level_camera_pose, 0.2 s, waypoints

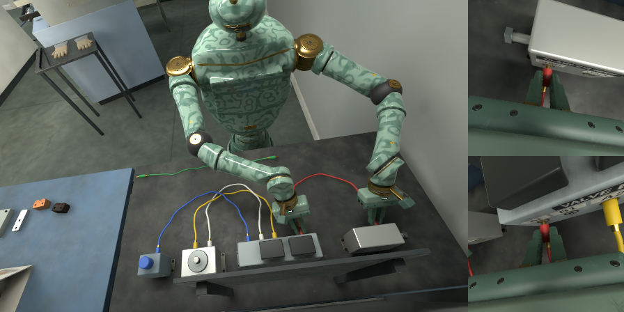R 131 757 191, 33 81 -49, -94 33 -8, 13. L 378 755 214, 5 86 -50, -100 1 -10, 13. Base. Camera 809, -10 83 55, 99 12 0
R533689298533581451406533492013 L594689303505586450400501490013 B500500500

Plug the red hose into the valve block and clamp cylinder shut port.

R533689295532580449406533491001 L595689300506585447400501490000
